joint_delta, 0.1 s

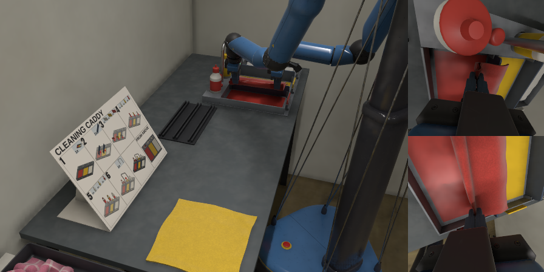R joints -39 9 84 -17 -93 -2, 441 -8 910, 19 -23 -95, 61 -73 30, 5. L joints -5 19 70 13 -77 44, 590 121 908, 19 -23 -95, 62 -73 30, 7. Torso joints 831. Base. Camera -764 1094 1708, 71 -42 -56, -51 -86 0

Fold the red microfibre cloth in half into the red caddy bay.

R480501480498512525495 L514485502510512482498 B500500500
